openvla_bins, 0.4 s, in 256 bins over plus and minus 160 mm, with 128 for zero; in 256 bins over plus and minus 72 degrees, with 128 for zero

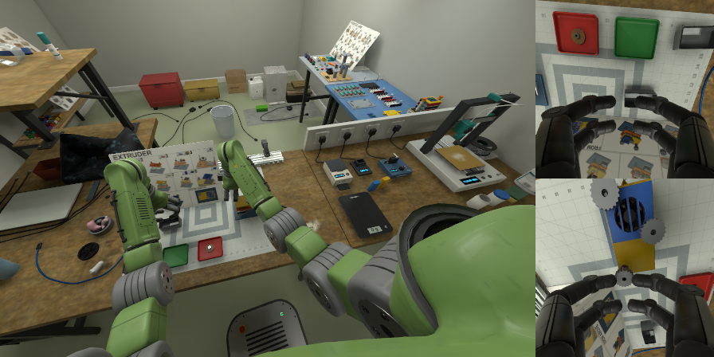R -159 72 811, -14 63 76, 6 78 -63, 18, tips 19 -17 131, 18 17 131, -18 11 129, -18 -11 129. L -388 144 711, 3 62 78, -96 23 -15, 22, tips 18 19 131, 18 -19 131, -18 -19 131, -18 19 131. Base. Camera 786, 0 -63 -78

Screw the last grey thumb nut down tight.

134 120 135 128 186 199 5 128 130 127 128 124 126 128 124 126 128 132 126 128 128 128 128 128 128 45 128 128 128 128 128 128 128 128 128 128 128 128 128 128 128
